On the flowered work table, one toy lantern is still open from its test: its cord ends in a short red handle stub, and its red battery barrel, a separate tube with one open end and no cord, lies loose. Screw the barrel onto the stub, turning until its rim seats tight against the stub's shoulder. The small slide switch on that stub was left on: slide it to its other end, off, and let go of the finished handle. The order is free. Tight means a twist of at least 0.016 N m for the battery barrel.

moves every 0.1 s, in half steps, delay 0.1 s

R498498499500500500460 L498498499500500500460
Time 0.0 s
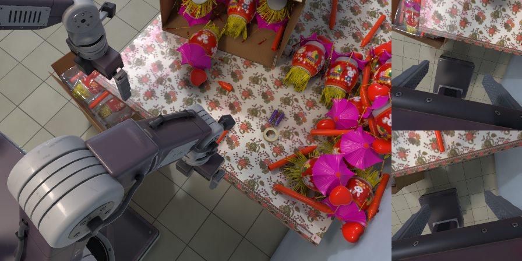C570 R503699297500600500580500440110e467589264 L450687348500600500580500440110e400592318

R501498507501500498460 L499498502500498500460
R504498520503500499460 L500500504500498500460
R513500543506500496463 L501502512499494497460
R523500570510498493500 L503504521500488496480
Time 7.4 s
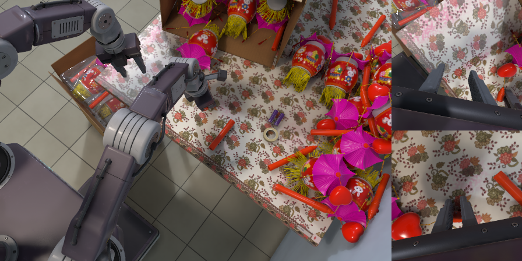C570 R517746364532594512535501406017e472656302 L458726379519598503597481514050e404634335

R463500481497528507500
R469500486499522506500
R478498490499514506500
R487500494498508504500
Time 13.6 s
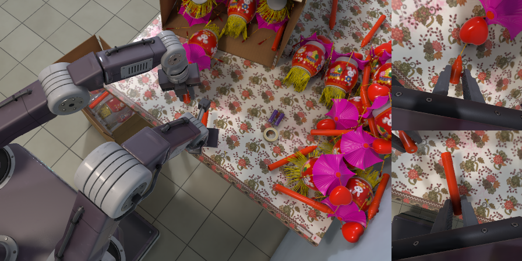C570 R507737329515595527599485498018e469627275 L498738365517598502598483513024e431666333

R468504522500474496500
R484502521500490500500
R494500513
hold
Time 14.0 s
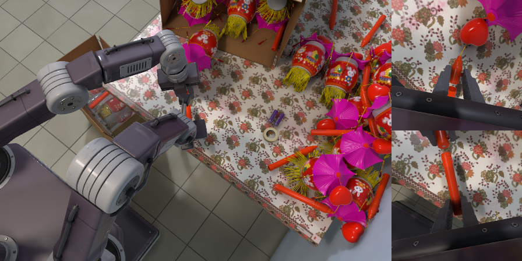C570 R502738334513595528598483514018e468628277 L498738365517598502598483513024e431666333

hold
hold
hold
hold
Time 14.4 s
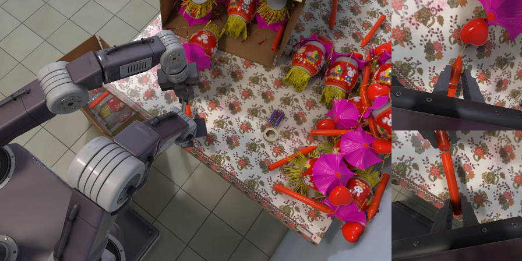C570 R502738334513595528598483514018e468628277 L498738365517598502598483513024e431665333

R499498506498500499500
R501498512498498499500
R499498513498498499500
R498498510499500502500
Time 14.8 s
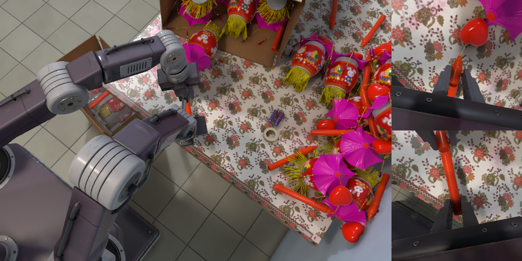C570 R502738335513595527597483514018e468629278 L498738365517598502598483513024e431665333

R498498504498500510500 L498498499502500492500
R497498501498500519500 L499498497502500486500
R496498500497502525500 L497496497502500481500
R497498501496502531500 L499496497504500478500
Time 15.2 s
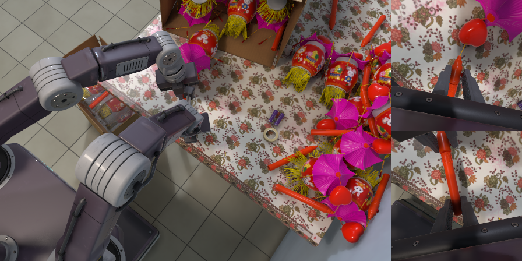C570 R502738337505597525598491515019e470630279 L498738365523597503596477513024e428659332

R497500501496502533500 L499496497502500477500
R496500500496502531504 L500496496502500477500
R496498500496502531500 L500496496502500477500
R495498502496502533500 L498494495502500477500
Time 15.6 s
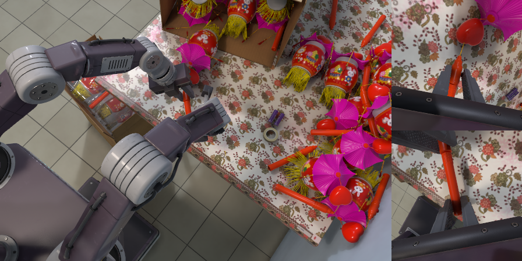C570 R501738336481596522598516515019e479637282 L499738365540592506591460513024e422648331

R495500502496502533500 L500496496502502477500
R495500502497502530500 L499496497502502477500
R497500503499500517500 L496496498502500486500
R497498503502500505500
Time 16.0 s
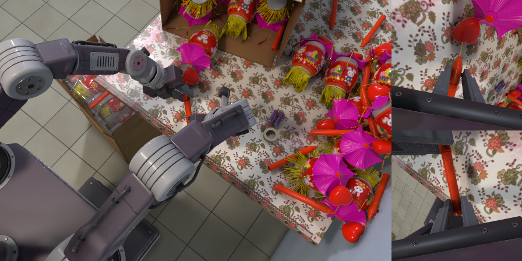C570 R501738336457588519590542513019e489649285 L499738365557582508581443512024e417643331

hold
hold
hold
R500500500500500500500
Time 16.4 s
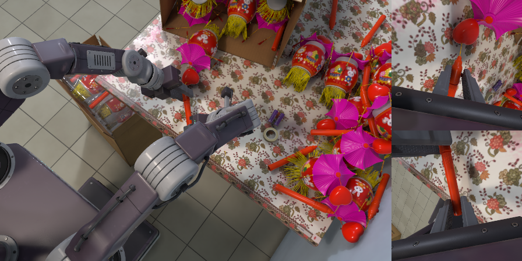C570 R501738337456588519590542513019e489648285 L499737365557582509581442511024e417643331

hold
hold
hold
R497498501501502498525
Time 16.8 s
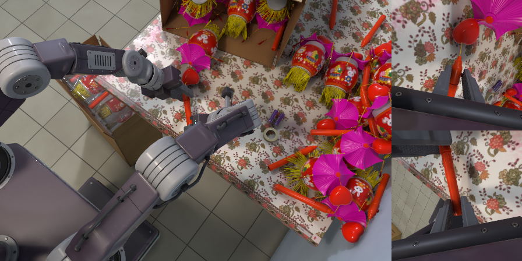C570 R501738336455587519589543513019e489649285 L499737365557582509581442512024e417643331

hold
R497498501500500500500
hold
R498500499
